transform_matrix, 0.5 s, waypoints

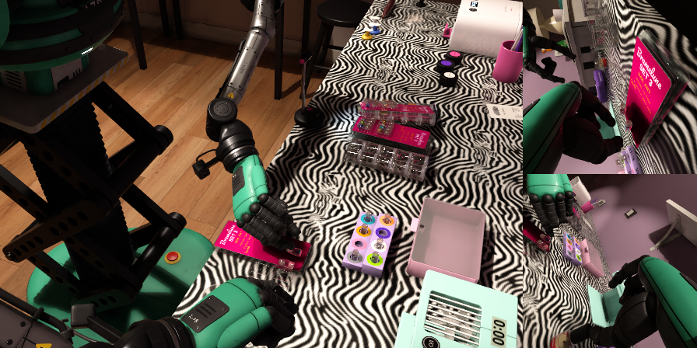R 558 -320 115, 48 32 -82, 24 85 47, 40, tips 15 9 125, 15 84 126, 6 43 74, -10 40 66, -22 40 60. L 509 -110 44, 83 2 -56, -7 100 -6, 6, tips 15 -31 125, 15 -61 125, 7 -44 74, -10 -40 66, -22 -39 59. Camera 658 -595 614, -28 70 -66, 93 37 0
right matrix: -0.844 0.240 0.480 0.558 0.422 0.850 0.315 -0.320 -0.333 0.469 -0.818 0.115; gripper: 0.040; thumb: 0.015 0.009 0.125; index: 0.015 0.084 0.126; middle: 0.006 0.043 0.074; ring: -0.010 0.040 0.066; little: -0.022 0.040 0.060
left matrix: -0.558 -0.067 0.827 0.509 -0.086 0.996 0.023 -0.110 -0.826 -0.058 -0.561 0.044; gripper: 0.006; thumb: 0.015 -0.031 0.125; index: 0.015 -0.061 0.125; middle: 0.007 -0.044 0.074; ring: -0.010 -0.040 0.066; little: -0.022 -0.039 0.059

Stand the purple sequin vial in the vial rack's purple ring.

right gripper: 0.039; thumb: 0.015 0.008 0.124; little: -0.021 0.039 0.059
left matrix: -0.545 -0.009 0.839 0.509 -0.004 1.000 0.008 -0.111 -0.839 0.001 -0.545 0.033; gripper: 0.007; index: 0.015 -0.062 0.125; little: -0.021 -0.039 0.058
